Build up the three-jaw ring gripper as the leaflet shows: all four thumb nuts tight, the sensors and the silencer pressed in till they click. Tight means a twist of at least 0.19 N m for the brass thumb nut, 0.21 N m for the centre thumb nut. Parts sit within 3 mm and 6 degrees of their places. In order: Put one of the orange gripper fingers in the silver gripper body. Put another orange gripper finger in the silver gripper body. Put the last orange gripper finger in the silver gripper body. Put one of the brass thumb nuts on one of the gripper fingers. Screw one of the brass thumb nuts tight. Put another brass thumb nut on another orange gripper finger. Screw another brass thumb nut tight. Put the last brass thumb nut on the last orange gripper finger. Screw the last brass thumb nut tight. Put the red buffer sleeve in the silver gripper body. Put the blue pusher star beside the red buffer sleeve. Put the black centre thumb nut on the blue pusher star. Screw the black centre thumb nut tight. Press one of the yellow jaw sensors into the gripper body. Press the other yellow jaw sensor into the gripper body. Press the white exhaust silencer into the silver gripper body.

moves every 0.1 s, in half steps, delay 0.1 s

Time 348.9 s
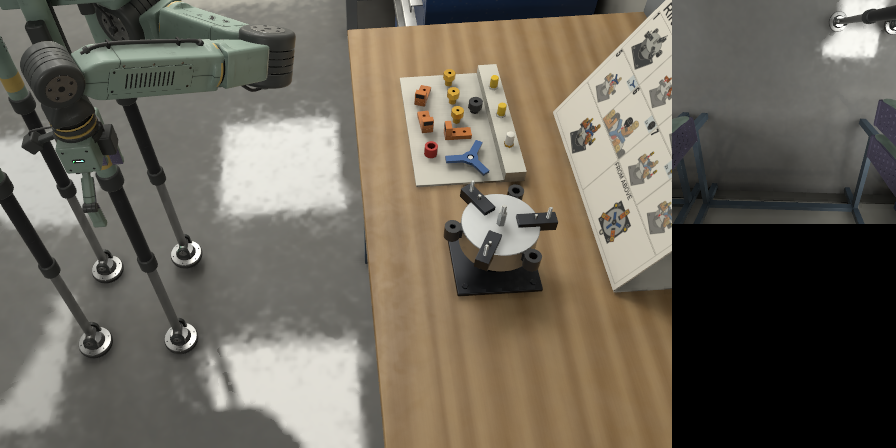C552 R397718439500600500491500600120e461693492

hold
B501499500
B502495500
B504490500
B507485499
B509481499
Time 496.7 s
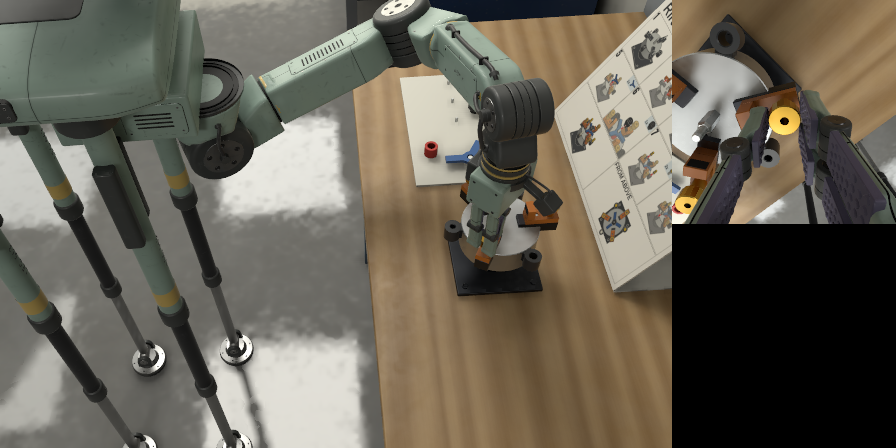C552 R546713412500600500432500426023e520683492

R502502502500500500500
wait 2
R502502500500498500510
R502502500500498500508
hold
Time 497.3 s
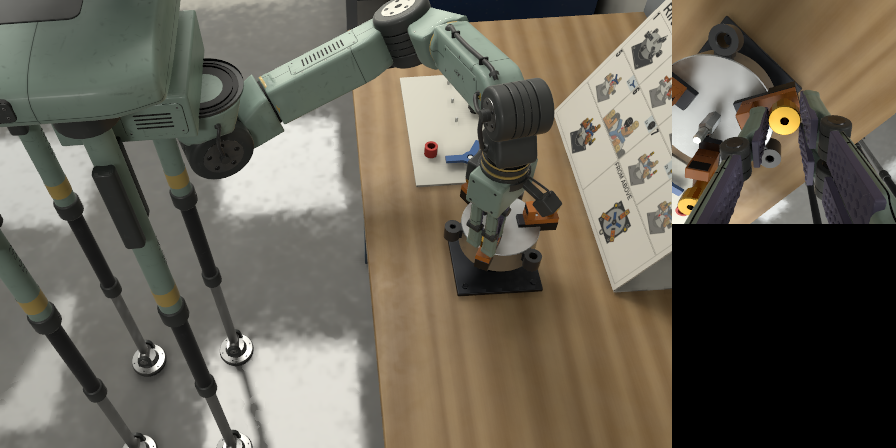C552 R546713412500600500432500427023e520683492

hold
R500498500500492498500e495488503
R500498500500454500500e491478504
R500498500500412500500
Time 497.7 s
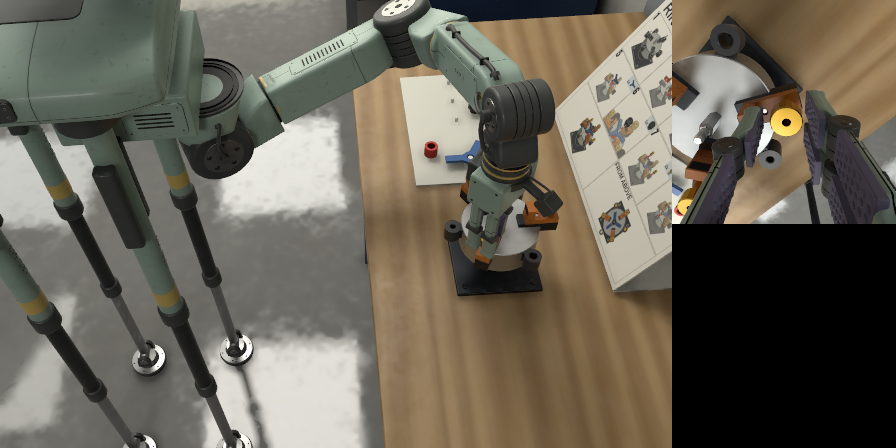C552 R547713412500600500434500425031e520683493

R500500500500388500500e485466505
R498500500500384500500
R498498502500382500500e480462506
R500500502500380500500e479460504
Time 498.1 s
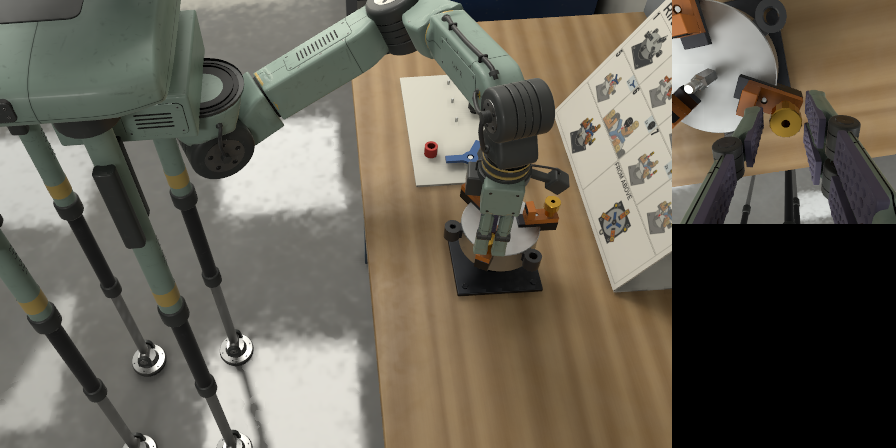C552 R547713412500600500497500400031e517676493

R500500500500384500500e487476502
R500500500500382500500e496490501
R500500500500384500500e500500500
R500500500500382500500e498496500
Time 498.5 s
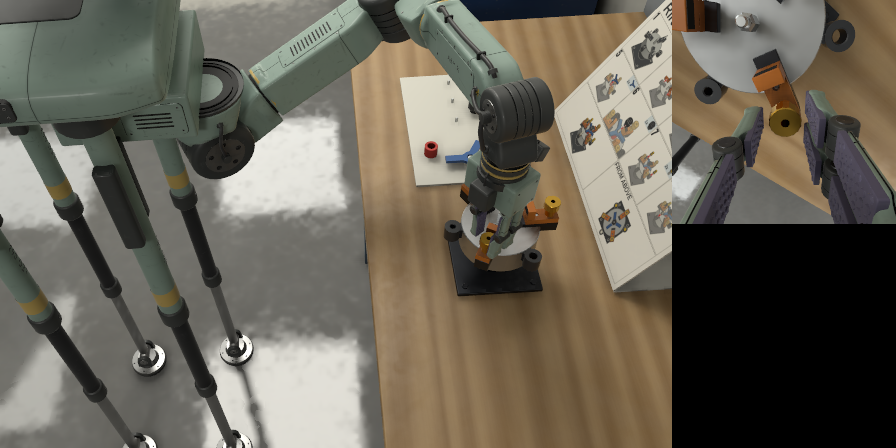C552 R547713412500600500573500431031e514671494

R498500500500380500500e500502500
R500498500500380500500e500498500
R500500500500382500500e502502500
R500500500500382500500e500498500
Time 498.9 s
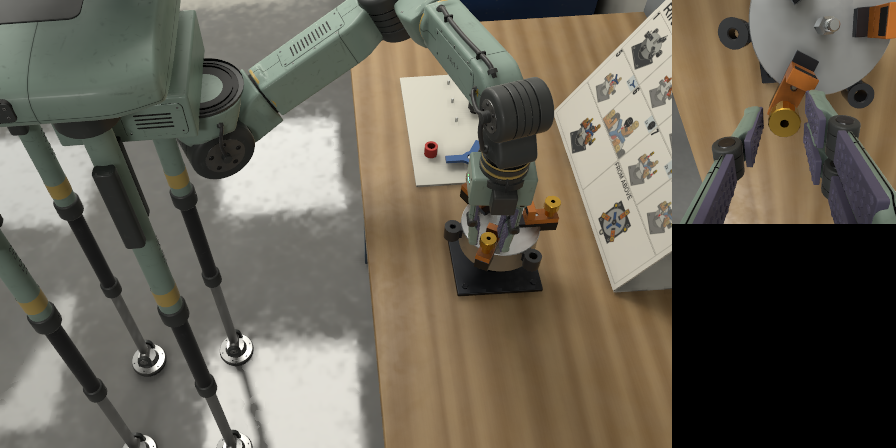C552 R546713412500600500600500507031e514671494

R498502498500384500500e504510499
R500500498500382500500
R500500500500382500500e502504500
R500498500500380500500
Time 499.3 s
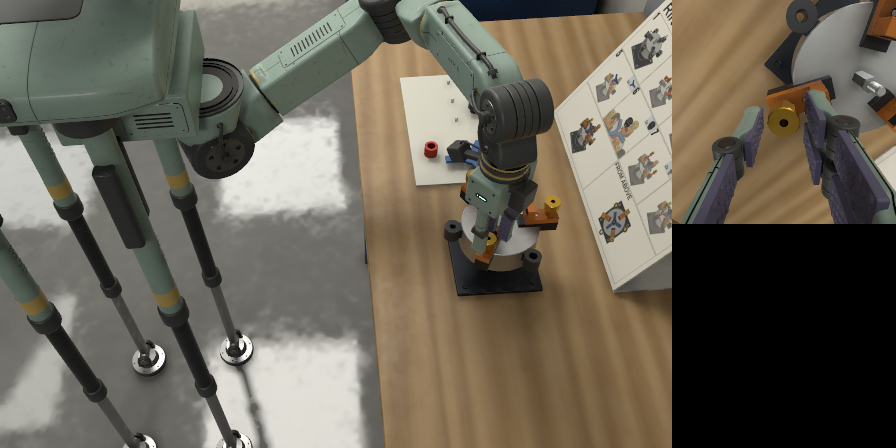C552 R546713412500600500562500578031e514671494

R500500500500384500500e504506501
R502500500500382500500
R500502500500382500500e502506500
R500500500500382500500
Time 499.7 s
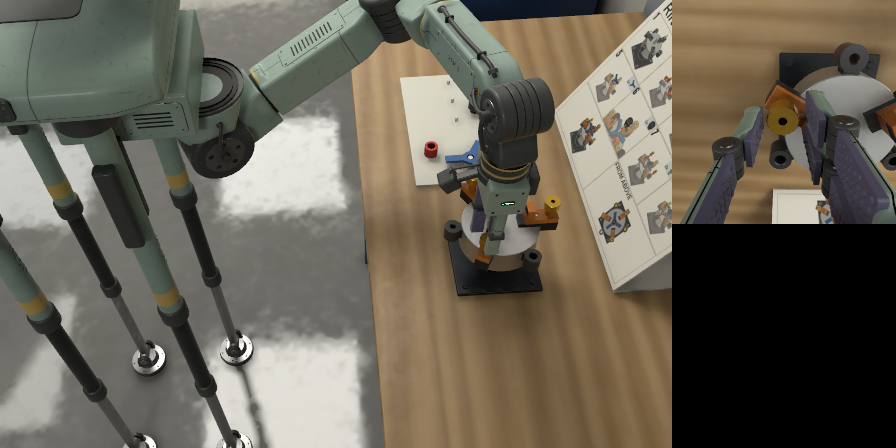C552 R546713412500600500483500599031e514671494

R500500498500382500500e502506498
R502498500500382500500
R502500500500384500500
R502500502500388498500e487478502
